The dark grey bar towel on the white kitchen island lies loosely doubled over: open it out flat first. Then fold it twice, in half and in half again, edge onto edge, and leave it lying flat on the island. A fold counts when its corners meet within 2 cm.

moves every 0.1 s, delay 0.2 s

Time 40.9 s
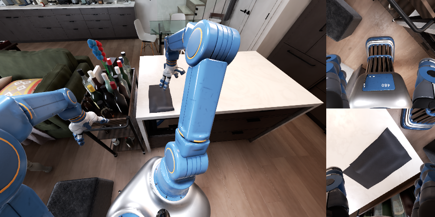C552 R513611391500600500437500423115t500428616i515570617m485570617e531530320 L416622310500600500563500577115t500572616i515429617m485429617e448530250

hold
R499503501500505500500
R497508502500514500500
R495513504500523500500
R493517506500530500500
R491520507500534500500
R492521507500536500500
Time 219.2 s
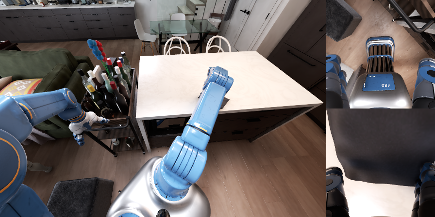C552 R596661417517597514426522437115t500428616i515570618m485570618e561577343 L416622310500600500563500577115t500572616i515429617m485429617e448530250

R503467496500500501500
R510467487498501504500
R520476473494502507500
R527483465493502508500
R529485463493502509500
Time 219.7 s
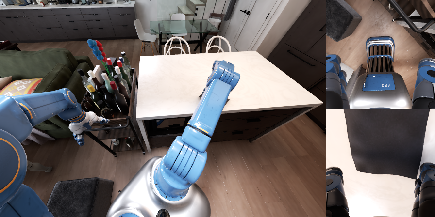C552 R599647413513598512425518437115t500428616i515570618m485570618e562570340 L416622310500600500563500577115t500572616i515429617m485429617e448530250

R529486463494503508500
R530488462495503506500
R530490464497502503500
R529493466
R527495470499501501500
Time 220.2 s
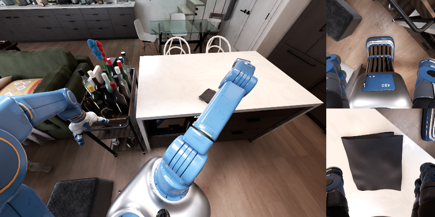C552 R615640393501600501420501439115t500428616i515570618m485570618e572567332 L416622310500600500563500577115t500572616i515429617m485429617e448530250

R523495474500502501500
R518496479
R514497484
R509498490
hold
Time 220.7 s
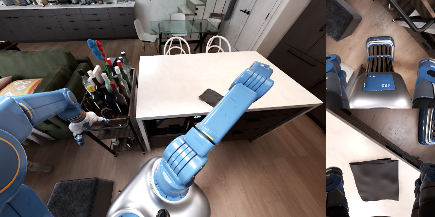C552 R628637379500600501419500441115t500428616i515570618m485570618e577563324 L416622310500600500563500577115t500572616i515429617m485429617e448530250

hold
hold
hold
hold
hold
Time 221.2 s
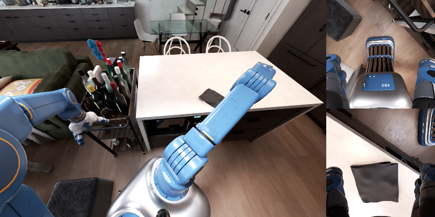C552 R629637377500600501419500441115t500428616i515570618m485570618e578563322 L416622310500600500563500577115t500572616i515429617m485429617e448530250

hold
hold
hold
hold
hold
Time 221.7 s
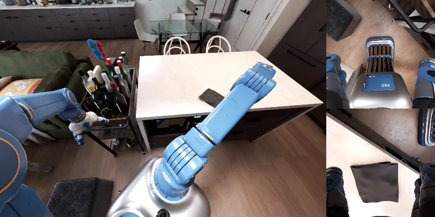C552 R629637377500600501419500441115t500428616i515570618m485570618e578563323 L416622310500600500563500577115t500572616i515429617m485429617e448530250

done
